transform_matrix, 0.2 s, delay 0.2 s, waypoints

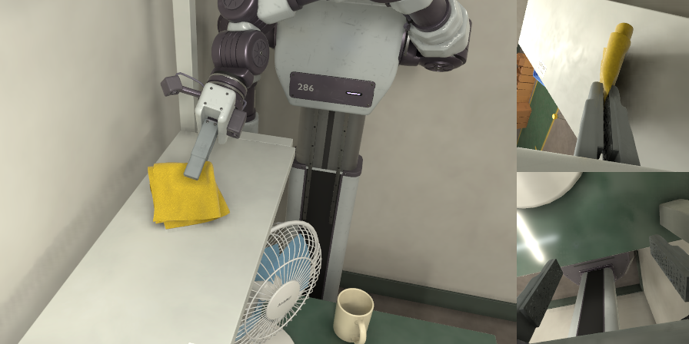R 319 -147 78, 0 0 -100, 0 -100 0, 104. L 560 -166 503, 78 -13 -61, -62 -19 -76, 3. Camera 1099 50 919, -81 -17 -57, -23 97 4
right matrix: 1.000 0.000 -0.002 0.319 0.000 -1.000 0.001 -0.147 -0.002 -0.001 -1.000 0.078; gripper: 0.104
left matrix: 0.021 -0.625 0.781 0.560 -0.973 -0.191 -0.127 -0.166 0.228 -0.757 -0.612 0.503; gripper: 0.003

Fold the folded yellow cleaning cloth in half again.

right matrix: 1.000 0.000 -0.001 0.319 0.000 -1.000 0.000 -0.146 -0.001 0.000 -1.000 0.078
left matrix: 0.057 -0.728 0.683 0.525 -0.963 -0.221 -0.156 -0.177 0.264 -0.649 -0.714 0.476; gripper: 0.000
